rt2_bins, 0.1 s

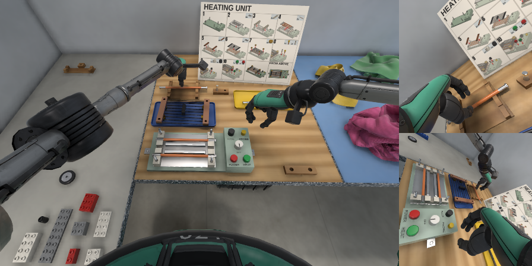R 459 -186 906, 1 -1 -100, 65 76 0, 22, tips 15 28 125, 23 66 125, 7 65 125, -10 40 66, -22 39 59. L 718 72 859, 17 0 -99, -99 1 -17, 24, tips 15 -27 124, 23 -66 125, 6 -66 125, -10 -40 66, -21 -39 60. Base. Head 0 52. Camera 98 0 1363, 57 0 -82, 0 -100 0

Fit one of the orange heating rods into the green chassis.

0 122 132 129 129 129 137 197 128 128 128 128 128 128 128 128 128 128 128 128 128 128 128 128 128 128 128 128 128 191 128 128 128 128 128 128 128 128 128 128 128 128 128 128 128 128 128 128 128 128
